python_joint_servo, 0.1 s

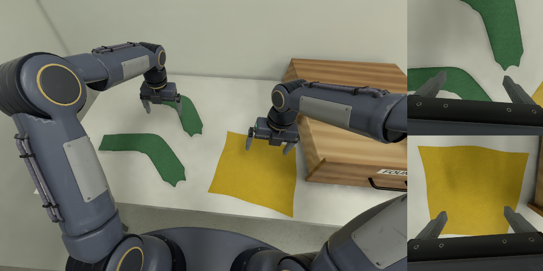R joints -13 20 2 106 -23 61 30, 416 -162 114, 0 0 -100, -5 -100 0, 110. L joints -6 35 -1 78 -20 69 12, 544 210 121, 2 -1 -100, -1 -100 1, 110. Torso joints 430. Base. Camera 46 7 636, 61 6 -79, 10 -99 0
right.servo_j([-0.224, 0.348, 0.035, 1.856, -0.402, 1.067, 0.529])
right.gripper.move(0.110)
left.servo_j([-0.108, 0.605, -0.019, 1.362, -0.358, 1.208, 0.215])
left.gripper.move(0.110)
torso.move(0.430)
base.move(0.000, 0.000, 0.000)

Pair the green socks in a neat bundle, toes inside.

right.servo_j([-0.310, 0.450, 0.022, 1.772, -0.384, 1.059, 0.766])
right.gripper.move(0.086)
left.servo_j([-0.039, 0.626, -0.016, 1.326, -0.362, 1.110, 0.128])
left.gripper.move(0.086)
